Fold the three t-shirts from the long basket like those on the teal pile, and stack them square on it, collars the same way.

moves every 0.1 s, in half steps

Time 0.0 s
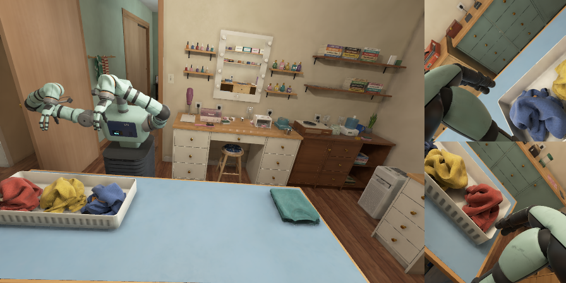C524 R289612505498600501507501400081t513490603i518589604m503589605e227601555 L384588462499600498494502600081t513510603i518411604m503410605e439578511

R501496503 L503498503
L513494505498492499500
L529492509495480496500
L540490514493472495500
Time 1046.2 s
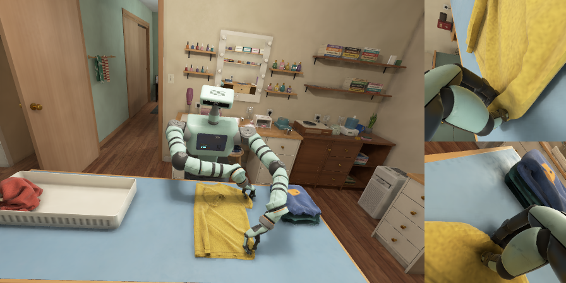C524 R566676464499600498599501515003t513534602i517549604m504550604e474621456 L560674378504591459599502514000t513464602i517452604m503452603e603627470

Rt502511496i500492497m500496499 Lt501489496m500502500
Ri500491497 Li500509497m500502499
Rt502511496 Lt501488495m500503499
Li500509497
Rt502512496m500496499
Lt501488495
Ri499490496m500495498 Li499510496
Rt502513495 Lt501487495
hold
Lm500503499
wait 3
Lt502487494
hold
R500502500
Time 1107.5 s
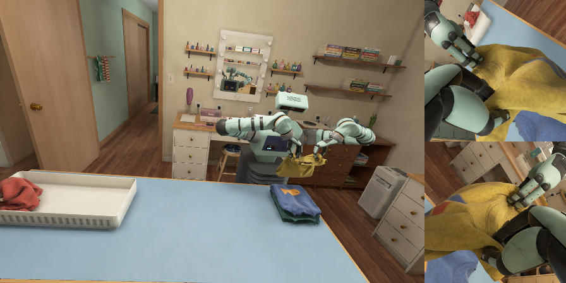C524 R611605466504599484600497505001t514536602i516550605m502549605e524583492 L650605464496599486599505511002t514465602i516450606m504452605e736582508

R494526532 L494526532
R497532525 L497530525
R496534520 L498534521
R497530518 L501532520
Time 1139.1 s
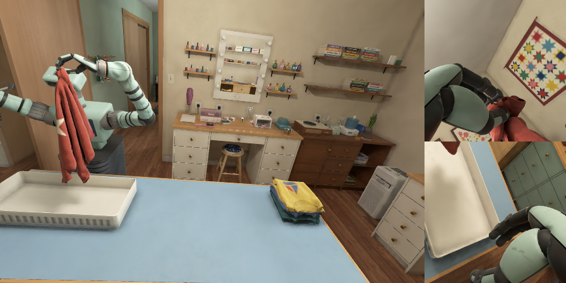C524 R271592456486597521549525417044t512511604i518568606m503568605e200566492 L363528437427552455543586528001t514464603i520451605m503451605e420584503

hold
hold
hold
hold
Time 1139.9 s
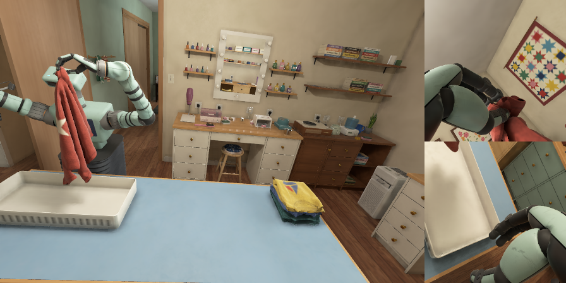C524 R271592456486597521549525417044t512511604i518568606m503568605e200566492 L363528437427552455543586528001t514464603i520451605m503451605e420584503

hold
hold
hold
hold
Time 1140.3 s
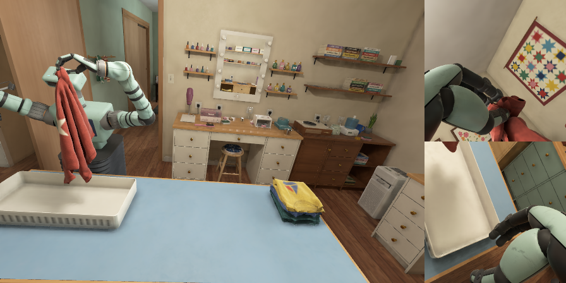C524 R271592456486597521549525417044t512511604i518568606m503568605e200566492 L363528437427552455543586528001t514464603i520451605m503451605e420584503

hold
hold
hold
hold
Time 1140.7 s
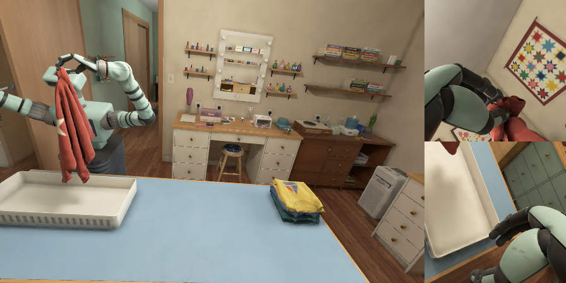C524 R271592456486597521549525417044t512511604i518568606m503568605e200566492 L363528437427552455543586528001t514464603i520451605m503451605e420584503

hold
hold
hold
hold
R510492506490494492500 L499494504
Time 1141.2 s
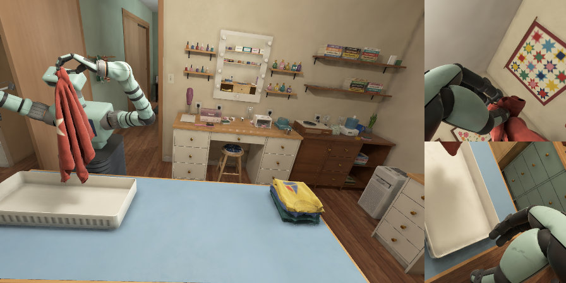C524 R271592456486597521549525417044t512511604i518568606m503568605e200566492 L363528437427552455543586528001t514464603i520451605m503451605e420584503

R523486512483488482500 L499492504
R525484512482486480500 L497490503497500501500
R525484512482486480500 L497490503
R525484512480486479500 L499490502
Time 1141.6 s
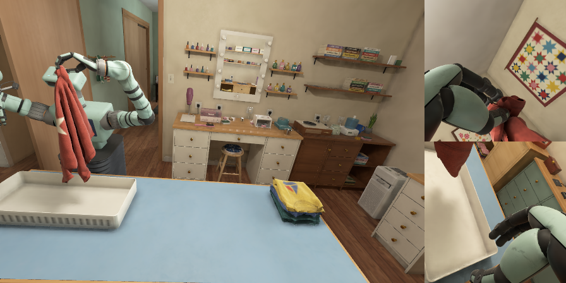C524 R277590458498600507560506420044t512511604i518568606m503568605e197568493 L363527437427551454543586527001t514464603i520451605m503451605e419584503

R525484512480486479500 L499490502
R525486512481486482500 L499490504499500502500
R528486511481486482500 L499490504
R528486511482486480500 L499492504
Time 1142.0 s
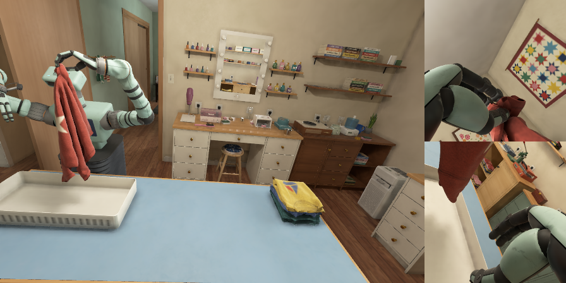C524 R284588459513599492567485428044t512511604i518568606m503568605e194571494 L363525437427550454542587527001t514464603i520451605m503451605e418583502

R525488512482486480500 L499492504
R525488512480486479500 L499490504
R527486513480486479500 L499490504499500502500
R527488513482486480500 L499492502
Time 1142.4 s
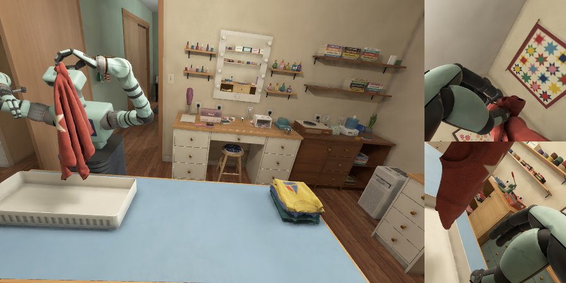C524 R290586461529593480571465439044t512511604i518568606m503568605e192574495 L363524437426550454542587527001t514464603i520451605m503451605e418582502

R526488510482486480500 L499492502
R526486510482486480500 L499490502497500501500
R525486512482486480500 L499490504
R526488510480486479500 L499492504
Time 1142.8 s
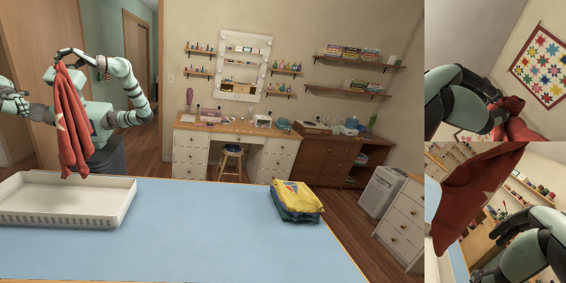C524 R297584462545584471570446453044t512511604i518568606m503568605e191578494 L363522437426549454541587526001t514464603i520451605m503451605e417582501

R524490510482486480500e499514491 L499492504
R514492508490490487500
R504496506 L499494504
hold
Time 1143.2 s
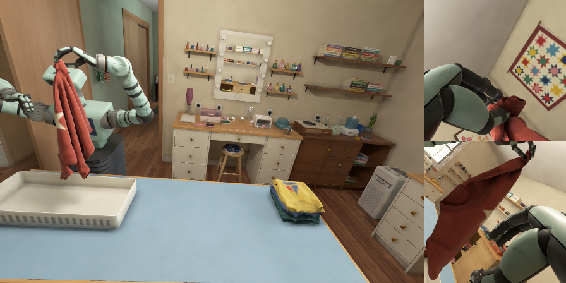C524 R301583463555577468568436463044t512511604i518568606m503568605e191579493 L363522437426549454541587526001t514464603i520451605m503451605e417581502

hold
L499498502
hold
hold
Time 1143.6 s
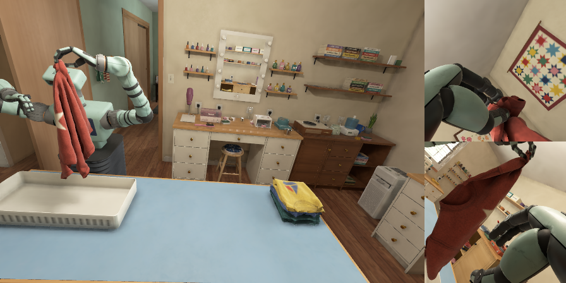C524 R301583463555577468567436462044t512511604i518568606m503568605e191579493 L363522437426549454541587526001t514464603i520451605m503451605e417581502

R498496506
hold
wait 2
R499498502
B500501500
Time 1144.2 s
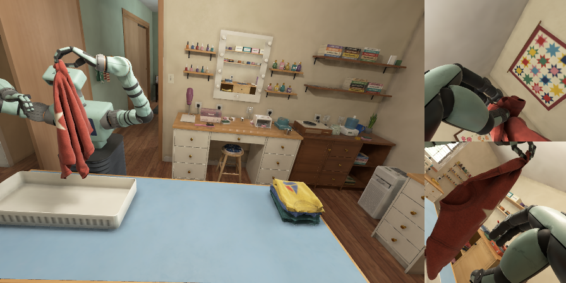C524 R301582463555577468567436462044t512511604i518568606m503568605e190579493 L363522437426549454541587526001t514464603i520451605m503451605e417581502

B500505500
B501511500
B501517500
B501523500
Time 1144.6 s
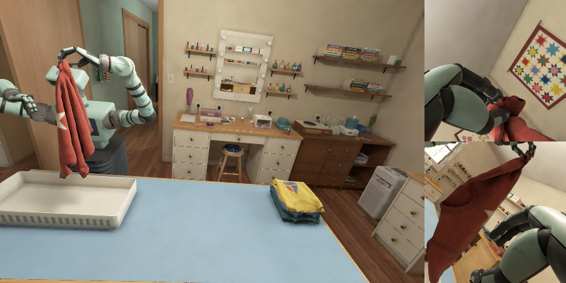C524 R306583463555577468567436462044t512511604i518568606m503568605e195579493 L368522437426549454542587526001t514464603i520451605m503451605e422581502

B501529500
B502534500
B502539500
B502543500
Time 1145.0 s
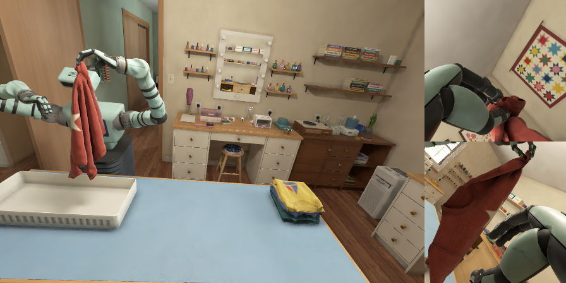C524 R322583463555577468567436462044t512511604i518568606m503568605e210579493 L384522437426549454541587526001t514464603i520451605m503451605e437581502

B503548500
B503553500
B503556500
B503559501
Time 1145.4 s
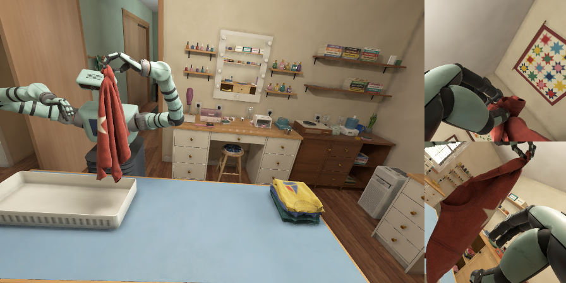C524 R346582464555577468567436462044t512511604i518568606m503568605e233579494 L408522438426549454541587526001t514464603i520451605m503451605e460581502

B503563501
B503566500
B503568500
B504569500
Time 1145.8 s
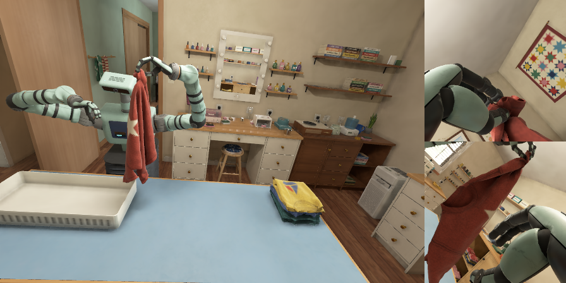C524 R376582465555577468567436463044t512511604i518568606m503568605e262579494 L439522439426549454541587526001t514464603i520451605m503451605e489581503

B504570500
B503571500
B503572500
B504571501
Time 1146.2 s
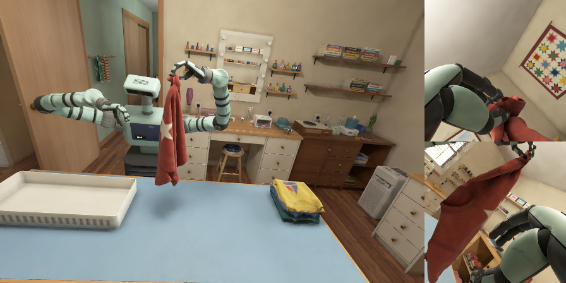C524 R409582465555577468567436463044t512511604i518568606m503568605e294579495 L471522439426549454541587526001t514464603i520451605m503451605e521581504

B504570501
B504569500
B504568500
B503566500
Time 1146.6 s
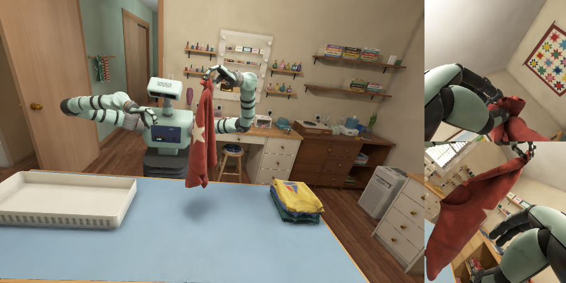C524 R440583466555577468568437463044t512511604i518568606m503568605e326579496 L502522440426549454541587526001t514464603i520451605m503451605e552581505

B503563500
B503560500
B503557500
B503553500
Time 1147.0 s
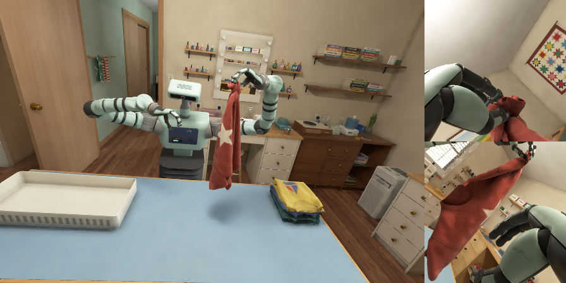C524 R467582467555577468568437463044t512511604i518568606m503568605e353579496 L529522441426549453541587526001t514464603i520451605m503451605e580581506

B502548500
B502544500
B502540500
B502535500
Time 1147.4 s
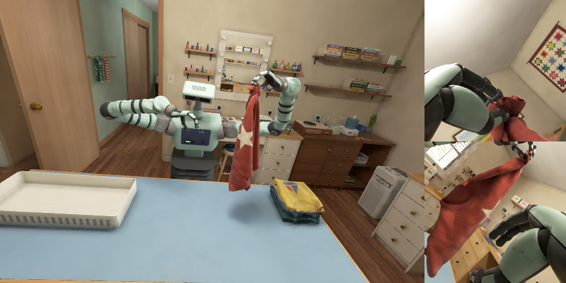C524 R486582467555577468568437463044t512511604i518568606m503568605e373579497 L548522441426549454541587526001t514464603i520451605m503451605e600581506

B502529500
B501523501
B501518500
B501512500
